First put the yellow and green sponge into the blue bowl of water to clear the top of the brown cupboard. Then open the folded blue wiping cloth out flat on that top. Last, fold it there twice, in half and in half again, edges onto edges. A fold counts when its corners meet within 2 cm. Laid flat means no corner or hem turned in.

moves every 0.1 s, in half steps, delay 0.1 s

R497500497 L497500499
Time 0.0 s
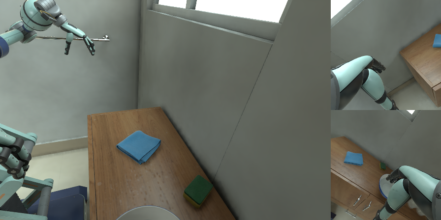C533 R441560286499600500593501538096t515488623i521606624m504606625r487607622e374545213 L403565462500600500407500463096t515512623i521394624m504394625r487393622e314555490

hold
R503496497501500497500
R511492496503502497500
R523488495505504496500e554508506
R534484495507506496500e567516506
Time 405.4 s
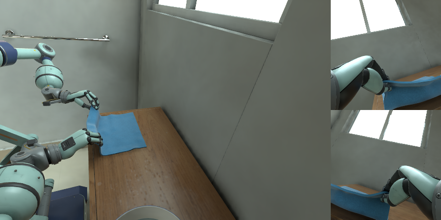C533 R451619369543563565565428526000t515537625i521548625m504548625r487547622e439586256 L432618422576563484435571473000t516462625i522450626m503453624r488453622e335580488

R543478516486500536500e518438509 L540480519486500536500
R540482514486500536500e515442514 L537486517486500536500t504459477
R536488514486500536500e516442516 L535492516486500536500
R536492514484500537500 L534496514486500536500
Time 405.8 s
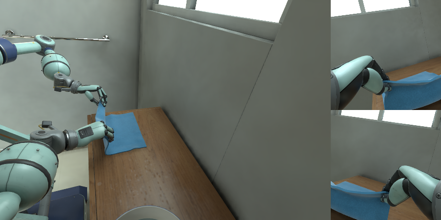C533 R459615372525578558580450533000t515537625i521548625m504548625r487547622e442572256 L440615426558578476420550467000t516461625i522450626m503453624r488453622e337569489

R536498514484500537500 L535500516486498536500
R536502514486500536500 L535504516486498536500
R536504514486502536500 L533506517487500538500
R534508514484502535500 L532510515487500538500e556442480
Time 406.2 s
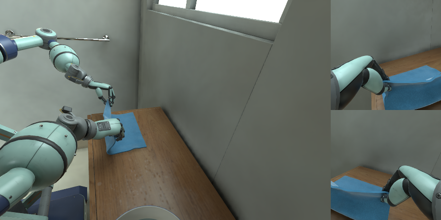C533 R466616375503587549590476537000t515537624i521548625m504548625r487547622e444562260 L448615429537587468410524463000t516461625i522450626m503454624r488453622e344559488

R531512513484500535500 L530514515484500537500e564442471
R531514511486500536500e516458558 L530516514486500536500e567450468
R531514511486500536500 L530516515486498536500e567470468
R531514511486500534500 L527516512486498534500e564496471
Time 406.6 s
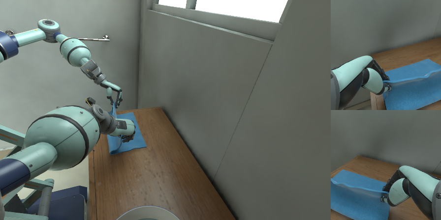C533 R473619377480590539593504538000t514537624i521548625m504548625r487547622e447553268 L454618432513590459407496463000t516461625i522450626m503454624r488453622e353548484

R529518512485500532500 L525520513488500533500e566512470
R527522512487500531500 L526522510489500531500e566524470
R527522512489500531500 L526522510489500531500
R525526511489500531500 L524526509487500531500
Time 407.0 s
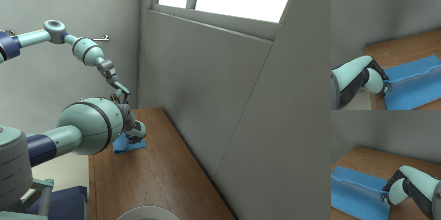C533 R480623380459586530588529536000t514537624i521548625m504548625r487547622e449549278 L460622435492586450411471464000t516461625i522449626m503454624r488453622e364547479

R520520508490500526500 L520522508488500527500
R514516506490500522500 L514516506490500522500
R512512505493502517500 L513512506493498519500
R510514505492500515500 L512512505495498516500
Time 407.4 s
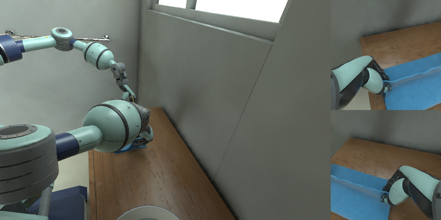C533 R484627382444579524581548533000t514537624i521548625m504548625r487547622e452555287 L464627436477579443419452467000t516461625i522449626m503454624r488453622e373554474

R512512505494500513500 L512512505496500514500
R510510505495500512500 L510510505495500512500
R505504503496500508500
R497500499 L497498499499500503500
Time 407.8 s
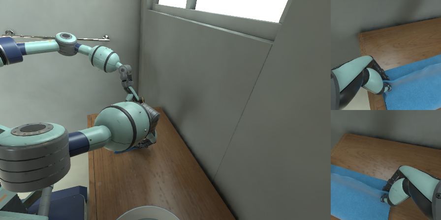C533 R487630383436574521576557531000t514537624i521548625m504548625r487547622e453559295 L467629437469574440424443469000t516461625i522449626m503454624r488453622e379558470

hold
hold
hold
hold
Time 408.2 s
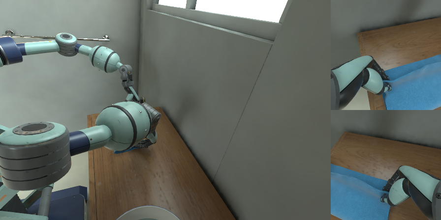C533 R486630383436574521576557531000t514537624i521548625m504548625r487547622e453560296 L467629437469574440424443469000t516461625i522449626m503454624r488453622e380559469

hold
hold
hold
hold
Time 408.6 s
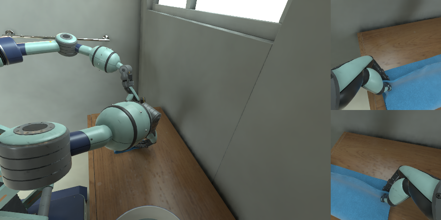C533 R487630383436574521576557531000t514537624i521548625m504548625r487547622e453560296 L467629437469574440424443469000t516461625i522449626m503454624r488453622e380559469

hold
hold
hold
hold
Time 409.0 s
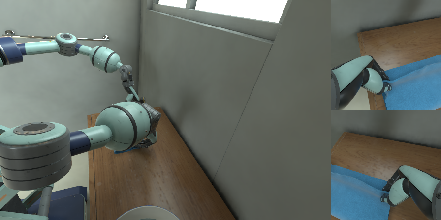C533 R487630383436574521576557531000t514537624i521548625m504548625r487547622e453560296 L467629437469574440424443469000t516461625i522449626m503454624r488453622e380559469

hold
hold
hold
hold
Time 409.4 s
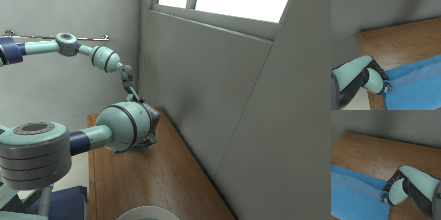C533 R487630383436574521576557531000t514537624i521548625m504548625r487547622e453560296 L467629437469574440424443469000t516461625i522449626m503454624r488453622e380559469

hold
hold
hold
hold
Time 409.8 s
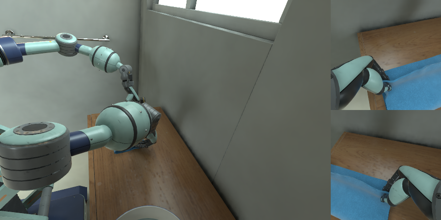C533 R487630383436574521576557531000t514537624i521548625m504548625r487547622e453560296 L467629437469574440424443469000t516461625i522449626m503454624r488453622e380559469

hold
hold
R499498498 L497498499
R502498499 L500500500
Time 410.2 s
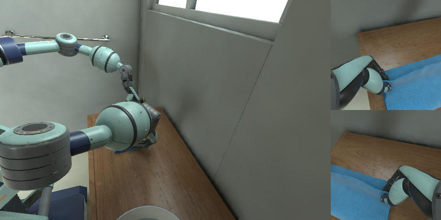C533 R487630383436574521576557531000t514537624i521548625m504548625r487547622e453560296 L467629437469574440424443469000t516461625i522449626m503454624r488453622e380559469

R504500499 L503500501
R504500499 L503500501
L500498500
hold
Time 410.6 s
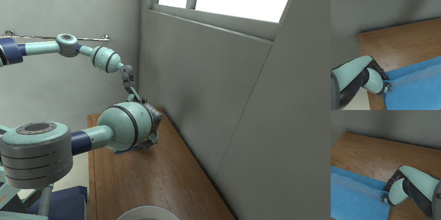C533 R488630383436574521576557531000t514537624i521548625m504548625r487547622e453560297 L468629438469574440424443469000t516461625i522449626m503454624r488453622e381559469

hold
hold
hold
hold
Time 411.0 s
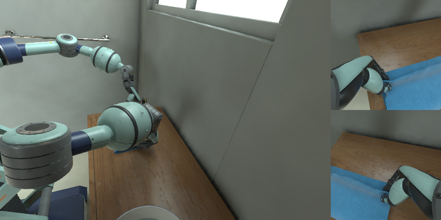C533 R488630383436574521576557531000t514537624i521548625m504548625r487547622e453560297 L468629438469574440424443469000t516461625i522449626m503454624r488453622e381559468

hold
hold
hold
R502498499
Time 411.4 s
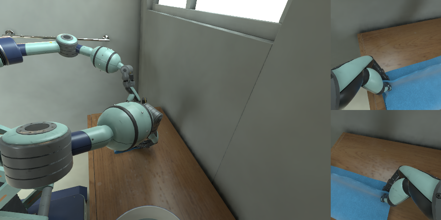C533 R488630383436574521576557531000t514537624i521548625m504548625r487547622e453560297 L468629438469574440424443469000t516461625i522449626m503454624r488453622e381559468

R507498502 L497498499
R504498501501500502500
hold
hold
